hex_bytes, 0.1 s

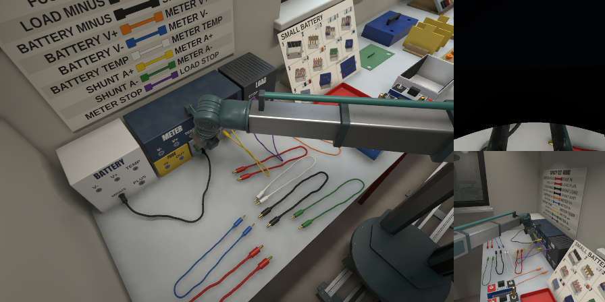R -121 639 504, -23 94 26, 78 1 62, 25. Base. Camera 700, -5 80 60, 100 6 0

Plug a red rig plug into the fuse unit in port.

7CB812779841808794EF3800800800
